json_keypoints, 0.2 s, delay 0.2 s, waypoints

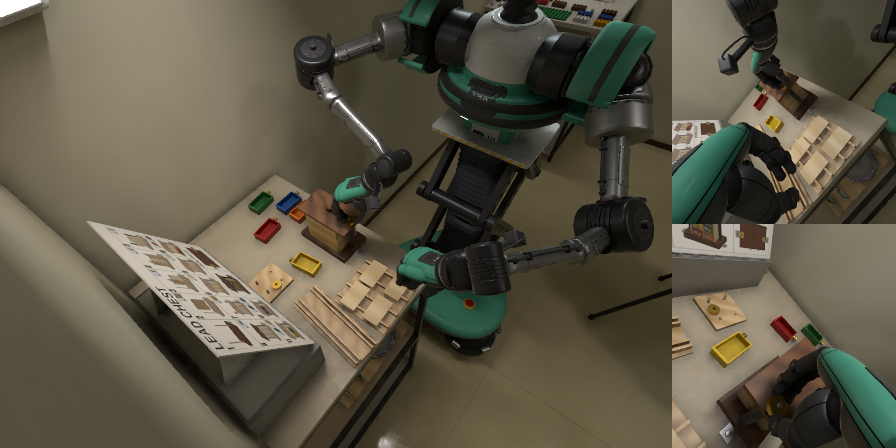R 433 -137 938, 1 0 -100, 41 -91 0, 17, tips 14 30 124, 24 63 125, 6 62 125, -10 42 57, -22 41 52. L 527 136 1020, 9 -1 -100, 21 98 0, 13, tips 15 -33 124, 24 -61 125, 7 -61 125, -10 -40 66, -21 -39 60. Base. Camera 862 297 1672, -41 -48 -78, -67 74 -9
{"right": {"points": [431.3, -137.2, 1058.4, 425.3, -119.8, 938.4, 440.5, -154.0, 938.5], "thumb": [13.9, 29.9, 124.1], "index": [23.8, 63.0, 124.8], "middle": [6.4, 61.7, 125.1], "ring": [-10.3, 41.8, 56.8], "little": [-21.7, 41.4, 51.5]}, "left": {"points": [516.4, 137.3, 1139.7, 530.4, 151.8, 1020.2, 523.5, 119.3, 1020.1], "thumb": [14.7, -32.6, 124.2], "index": [23.8, -60.7, 125.0], "middle": [6.5, -60.9, 124.9], "ring": [-9.7, -40.3, 65.9], "little": [-21.3, -39.3, 59.7]}, "base": [0.0, 0.0, 0.000]}

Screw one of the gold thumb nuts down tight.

{"right": {"points": [432.8, -138.7, 1058.6, 433.2, -126.8, 938.6, 435.4, -150.1, 938.6], "thumb": [16.7, 44.6, 120.1], "index": [22.9, 58.7, 123.8], "middle": [6.0, 56.2, 123.5], "ring": [-9.6, 41.3, 57.3], "little": [-21.3, 41.5, 51.3]}, "left": {"points": [516.8, 137.1, 1138.8, 529.5, 151.9, 1019.2, 522.9, 118.5, 1019.2], "thumb": [14.7, -32.6, 123.9], "index": [24.4, -61.4, 125.3], "ring": [-9.7, -40.3, 66.0], "little": [-21.2, -39.4, 59.7]}, "base": [0.1, -0.5, 0.001]}
